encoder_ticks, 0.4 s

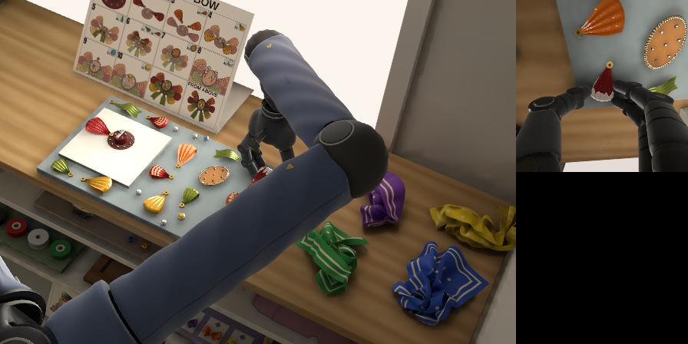R joints 112 10 -115 89 -70 22 66, 803 62 40, 0 0 -100, -21 98 0, 35, tips 0 -29 177, 15 28 178, -15 28 178. Torso joints 556. Camera -128 -841 1416, 48 48 -73, 76 -64 8
3324,2165,745,3065,1253,2293,2802,35,0,-29,177,15,28,178,-15,28,178,556

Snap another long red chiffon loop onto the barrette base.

3328,2166,749,3066,1248,2297,2802,18,0,-18,174,15,20,176,-15,19,176,556
